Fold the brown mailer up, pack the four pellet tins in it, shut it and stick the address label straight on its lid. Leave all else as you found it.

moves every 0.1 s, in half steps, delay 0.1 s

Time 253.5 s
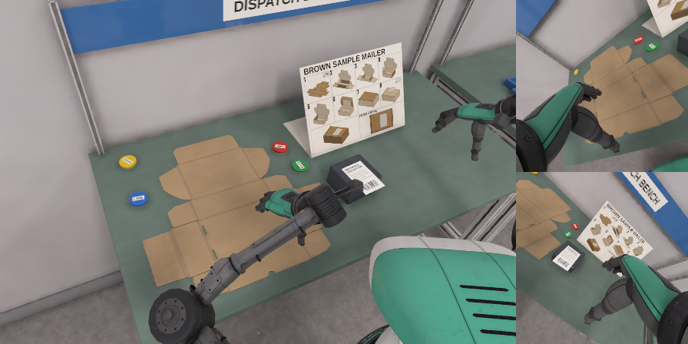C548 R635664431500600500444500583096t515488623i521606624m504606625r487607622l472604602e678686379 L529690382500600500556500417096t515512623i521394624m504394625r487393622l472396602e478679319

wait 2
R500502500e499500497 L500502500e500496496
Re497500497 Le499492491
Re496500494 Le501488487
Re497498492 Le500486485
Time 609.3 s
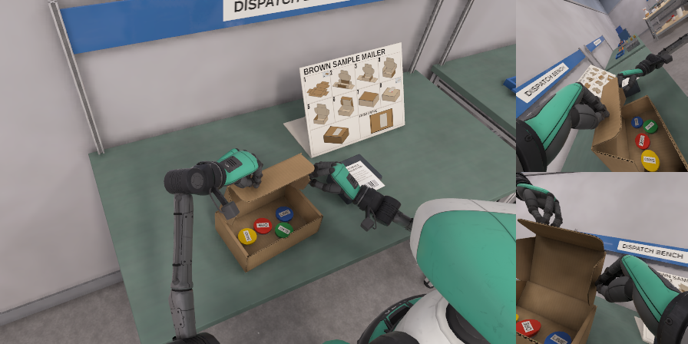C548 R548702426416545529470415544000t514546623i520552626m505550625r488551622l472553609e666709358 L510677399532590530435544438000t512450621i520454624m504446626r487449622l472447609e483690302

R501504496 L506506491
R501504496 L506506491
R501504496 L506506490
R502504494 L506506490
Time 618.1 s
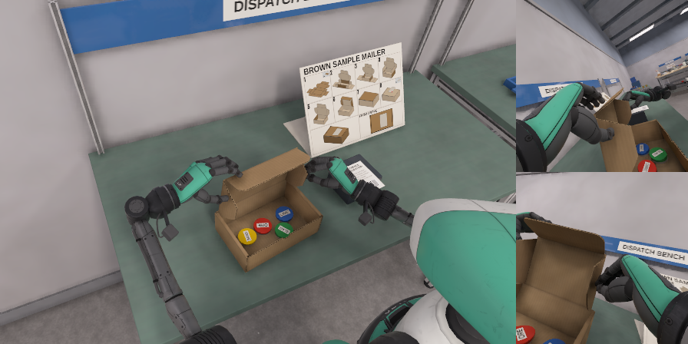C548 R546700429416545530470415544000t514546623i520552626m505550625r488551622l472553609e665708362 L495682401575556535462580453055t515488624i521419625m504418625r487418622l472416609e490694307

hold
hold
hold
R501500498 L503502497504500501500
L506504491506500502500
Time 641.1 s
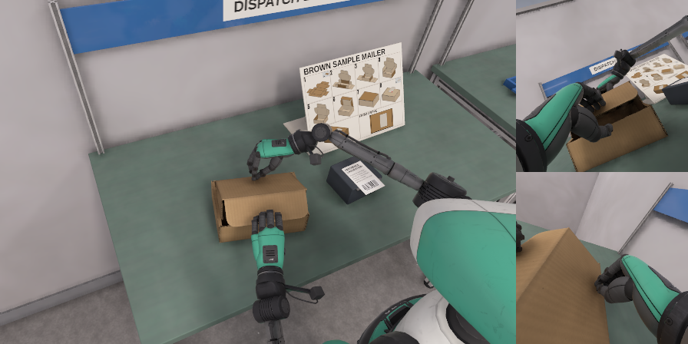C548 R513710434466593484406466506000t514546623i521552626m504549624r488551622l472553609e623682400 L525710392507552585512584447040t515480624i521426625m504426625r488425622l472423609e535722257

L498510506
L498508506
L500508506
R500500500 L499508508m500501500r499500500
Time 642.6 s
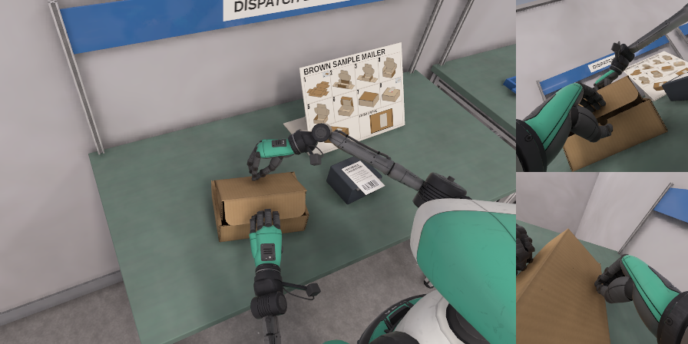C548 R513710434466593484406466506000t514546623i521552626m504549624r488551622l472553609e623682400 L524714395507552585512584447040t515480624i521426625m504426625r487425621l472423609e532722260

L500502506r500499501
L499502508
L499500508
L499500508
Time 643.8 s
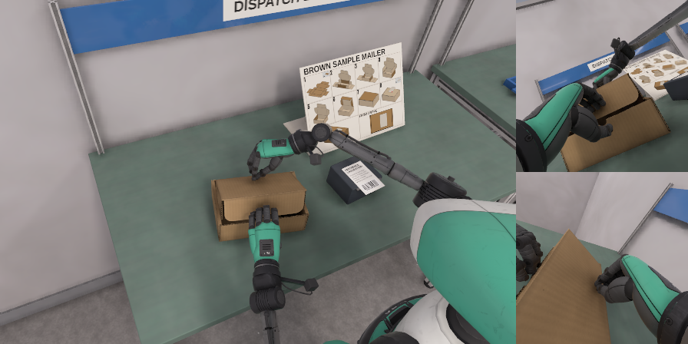C548 R513710434466593484406466506000t514546622i521552626m504549624r488551622l472553609e623682400 L523715399507552585512584447040t515480624i521426625m504425625r488426622l472423609e531722263

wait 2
R501504498 L499502502r499496500
hold
R501506498 L499504502
R499508497 L499504502
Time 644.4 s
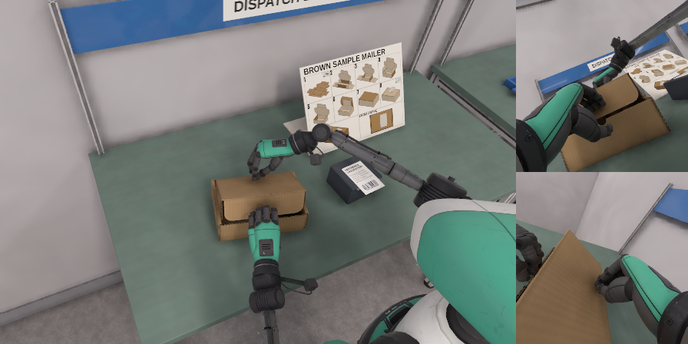C548 R513710434466593484406466506000t514546622i521552626m504549625r488551622l472553609e623682400 L523715399507553585512584447040t515480624i521426625m504425625r488425621l472423609e530722263

L499504502
R499508497 L499504502
R501510496 L499504502
L499504502r500496501
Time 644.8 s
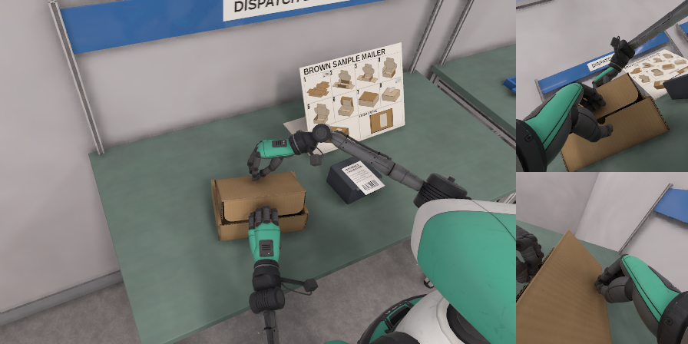C548 R513710434465592484406466506000t514546622i521552626m504549625r488551622l472553609e623682400 L523716399507553585512584447040t515480624i521426625m504425625r487425621l472423609e530722263

R500510496
R499510497 L499502502m500501500
R500512496 L499502502
L499504502
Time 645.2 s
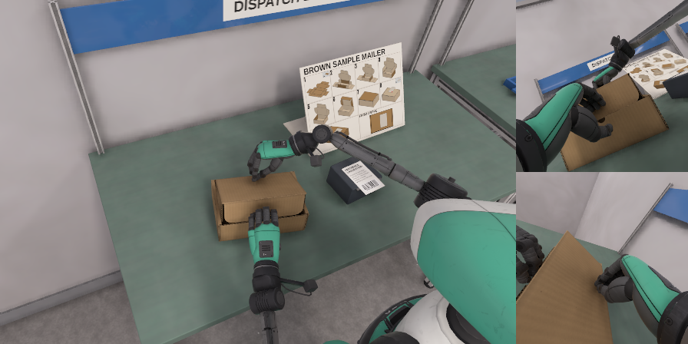C548 R513711434465592484406466506000t514547622i521552626m504549625r488551622l472553609e623682400 L523717399507553585512584447040t515480624i521426625m504426625r488426621l472423609e529722263

L499504502
R499510497 Lm500499500r499495502
L499500502
hold
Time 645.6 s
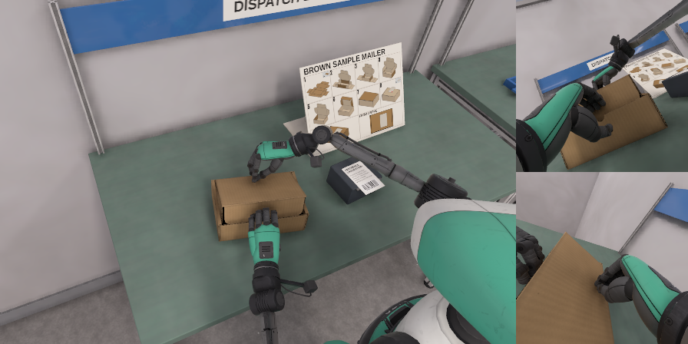C548 R513711434465592484406466506000t514547622i521552626m504550625r488551622l472553609e624682400 L524717399507553585512584447040t515480624i521426625m504426625r487426622l472423609e529722262

Lr500495501
hold
L500498500
L499496497r500494500
L500496494
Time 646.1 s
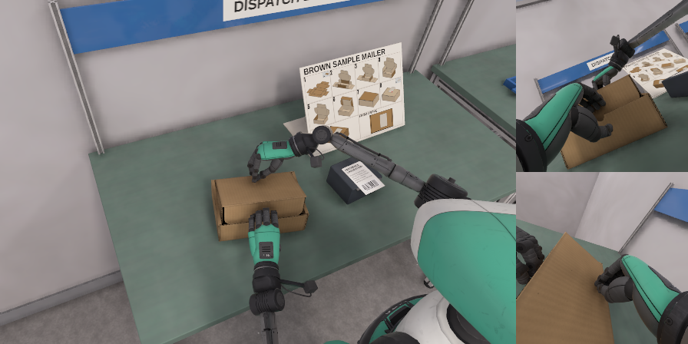C548 R513711434465592484406466506000t514547622i521552626m504550625r488551622l472553609e624682400 L524717398507553585512584447040t515480624i521426625m504425625r487425622l472423609e529722262

L500496494
L500498494
L501498492r500500501
L499486491495506502500t500499500i500501500r500506500l500503500
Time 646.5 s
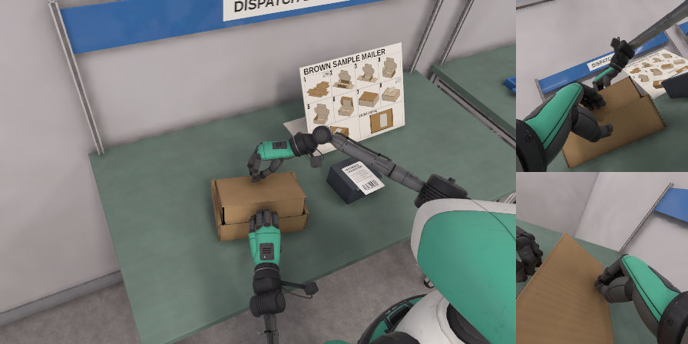C548 R513711434465592484406466506000t514547622i521552626m504550625r488551622l472553609e624682400 L524717397507553585512584447040t515480624i521426625m504425625r487420622l472423609e529722260

L497468492484512507500t500493499i500504500m500502500r500507499
L494456493475518509500t500498500i500502500r500503499l500503500
L495452491472520510500t500497500i500504500m500505500r500505499l501503500e473502530
L493454497472518510500t500498501i500505500m500505500r500505500l501506500e442496537
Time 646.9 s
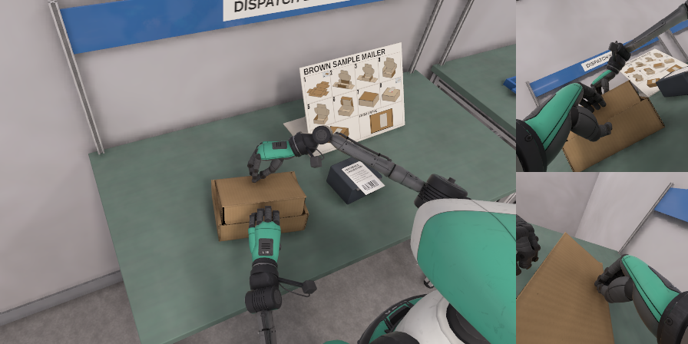C548 R513711434465592484406466506000t514547622i521552626m504550625r488551622l472553609e623682400 L524711395512563577502577436034t515477624i521428625m504427625r487426622l472426609e528722264

L487460506474518511500
L485462511474518511500t500496500i500505500m500505500r500505500l500505500
L486466514474518511500t500495500i500505500m500505500r500505500l500504500
L488464514474518511500t500495500i500505500m500509500r500506500l500504500
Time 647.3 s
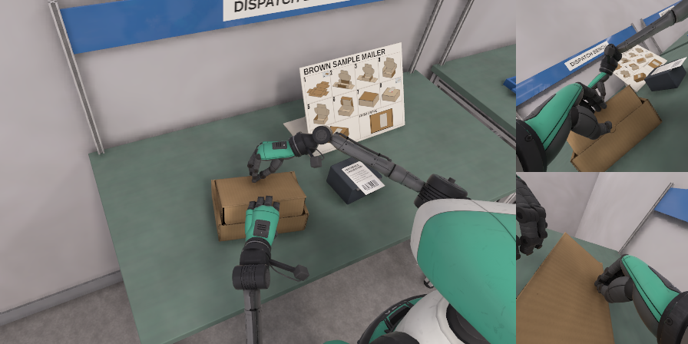C548 R513711434465592484406466506000t514547622i521552626m504550625r488551622l472553609e624683400 L522703396514577562487563424026t515474625i521434625m504433625r487432622l473432609e514719276

L487464516475518509500t500495500i500505500m500505500r500505500l500504500
L485470520475518509500t500495500i500505500m500505500r500505500l500504500
L486484525477516510500t500495500i500505500m500504500r500505500l500504500
L486492529477516508500t500495500i500505500m500505500r500505500l500504500
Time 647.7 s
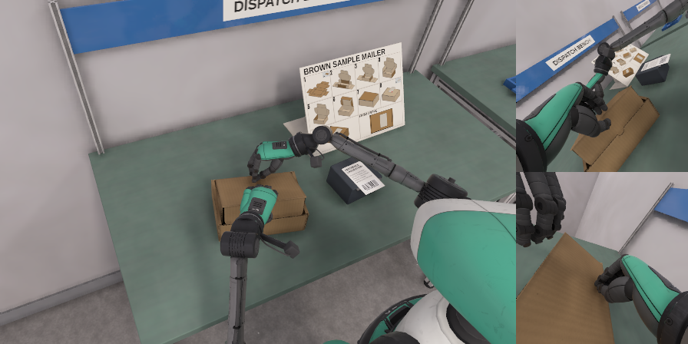C548 R513711434465592484406466506000t514547622i521552626m504550625r488551622l472553609e624682400 L519697399515588545473547416013t515468625i521440626m504440625r487439622l473437609e503712290

L486494529477514508500t500495500r500504500l500504500
L486494529479514509500t500495500i500506500m500505500r500505500l500504500
L486496529479516509500t500495500i500506500m500505500r500505500l500504500
L487500527482514508500t500495500m500505500r500505500l500504500
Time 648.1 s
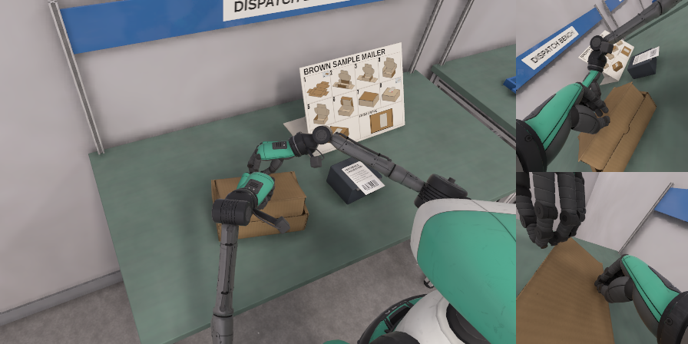C548 R513711434465592484406466506000t514547622i521552626m504550625r488551622l472553609e624683400 L516696404513595529461532413002t515462625i521446626m504445625r487444622l472442609e497704302

L488502523487508506500t500497499i500503499m500501500r500504500l500504500
L492506520492506503500t501488496i500508497m500503499
L493508519494504504500t502478491i499513495m500506497
L493510519492504503500t503472487i498516493m501508496
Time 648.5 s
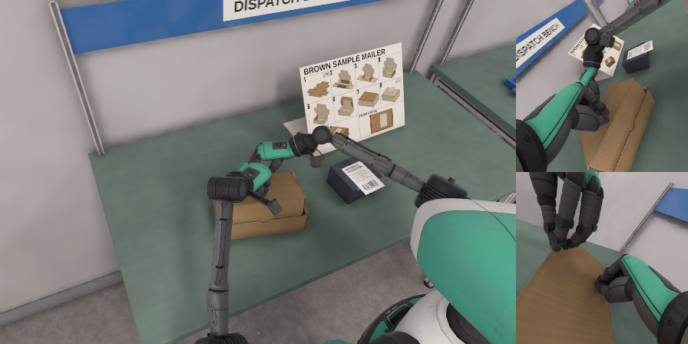C548 R513711434465592484406466506000t514547622i521552626m504550625r488551622l472553609e624683400 L514697408511598519454522414000t515458624i521449626m504449625r487449622l472446609e496699309

L493510519492506503500
L492506514t503479490i497514494m501505498
Lt501493497i495503498m500504499
L497500501500500500500t503482491i494508496m500507497
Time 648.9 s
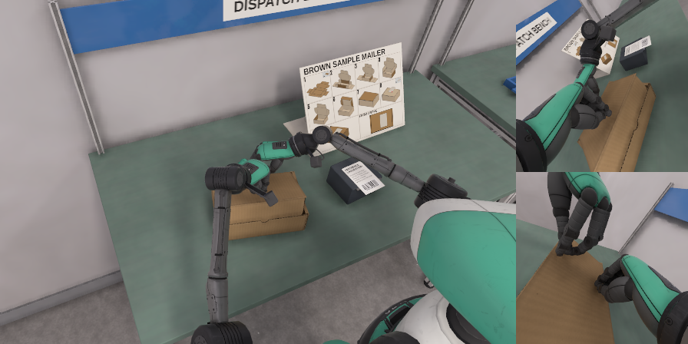C548 R513711434465592484406466506000t514547622i521552626m504550625r488551622l472553609e624683400 L513699411509598515451518414000t515449621i525454624m504450625r487449622l472447609e496696312

Lt503484492
Lt504483492i498511495
Lt505486493i500510495m501507496
Li500510496
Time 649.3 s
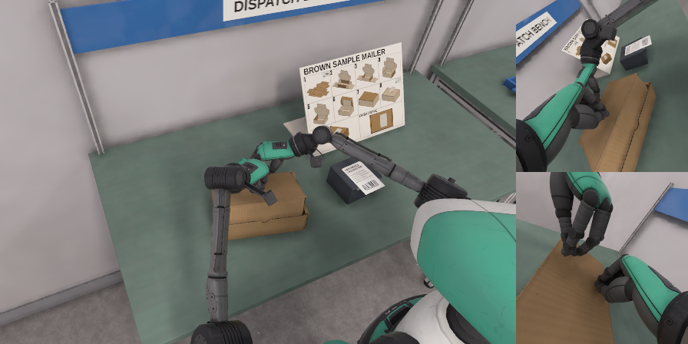C548 R513711434465592484406466506000t514547622i521552626m504550625r488551622l472553609e624683400 L513699412509598515451517415000t513449621i521452624m503449626r487449622l472447609e496696312

Lt504487494i498509496m501507497
Lt504484492i497510495m501508496
Lt504487494i497509496m501507497
Lt504488494
hold
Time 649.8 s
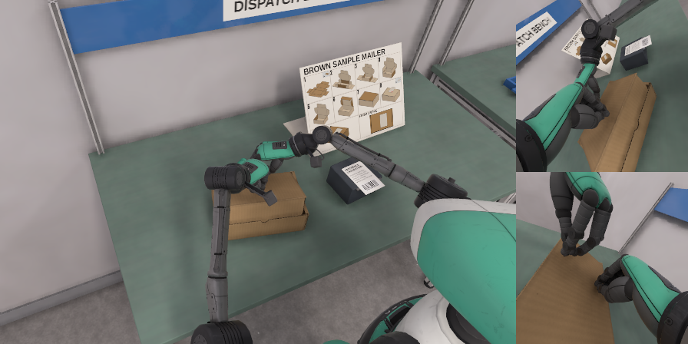C548 R513711434465592484406466506000t514547622i521552626m504550625r488551622l472553609e624683400 L513699411509598515451518415000t512449621i520452625m502449625r487449622l472447609e496696312

Lt505489495i500508496m502506497
hold
Lt505488494i499508496m502507497
Lt505484492i498510495m502508496
Lt505483491i498511495
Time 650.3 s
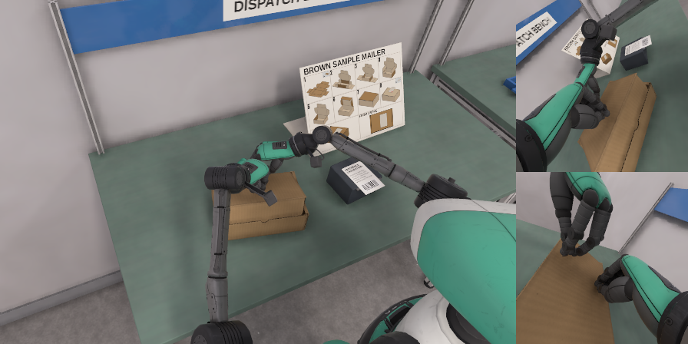C548 R513711434465592484406466506000t514547622i521552626m504550625r488551622l472553609e624683400 L513699411509598515451518415000t512449621i520453624m503448626r487449622l472447609e496696312

Lm501509496
Lt506481490i500512494m501510495
Lt507482491i501511495
Lt506484492i500510495m502509496
Lt505485492i498509496
